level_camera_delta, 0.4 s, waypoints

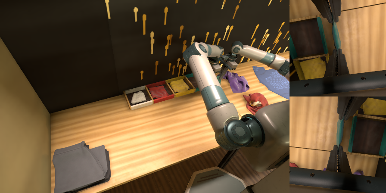R 574 925 1055, -15 99 -5, -32 0 95, 3. L 477 924 1024, 5 100 2, 33 0 -95, 3. Base. Camera 1097, -1 73 68, 100 1 0

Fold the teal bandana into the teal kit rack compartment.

R497513509507500502497 L497512507507500502498 B500500500
